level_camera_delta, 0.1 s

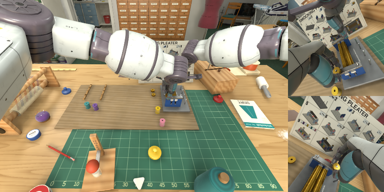R 209 471 714, 0 100 0, 2 0 100, 16, tips 17 39 152, 34 74 154, 8 75 154. L 130 470 548, 0 100 0, 12 0 -99, 15, tips 22 -37 153, 34 -74 155, 9 -70 153. Base. Head 0 41. Camera 585, 0 66 75, 100 0 0

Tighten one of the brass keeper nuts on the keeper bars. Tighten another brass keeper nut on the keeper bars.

R500499501500509500485t510527491i498490496m500487495 L501500499500509500485t501474491i497519493m499507496 B500500500 E500501
